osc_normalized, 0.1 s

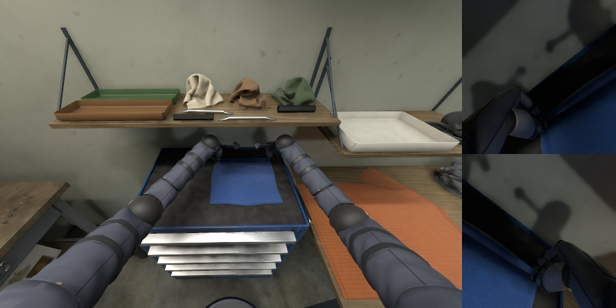R 726 -193 980, 6 0 -100, 100 0 6, 0, tips 17 38 125, 23 54 126, 4 53 126, -12 47 122, -27 49 109. L 725 65 980, 6 0 -100, -100 0 -6, 0, tips 14 -35 125, 19 -50 125, 4 -50 126, -12 -47 122, -28 -49 109. Base. Head 0 41. Camera 135 0 1533, 75 0 -66, 0 -100 0

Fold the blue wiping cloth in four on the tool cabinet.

[-0.013, 0.003, 0.030, 0.001, -0.041, 0.000, 1.00, 0.000, 0.000, 0.000, -0.003, -0.003, 0.006, 0.000, 0.000, 0.000, 0.000, 0.000, 0.000, 0.000, 0.000, 0.000, -0.012, 0.001, 0.028, -0.001, -0.045, 0.001, 1.00, 0.000, 0.000, 0.000, 0.000, 0.000, 0.000, 0.000, 0.000, 0.000, 0.000, 0.000, 0.000, 0.000, 0.000, 0.000, 0.000, 0.000, 0.000, 0.000, 0.000]
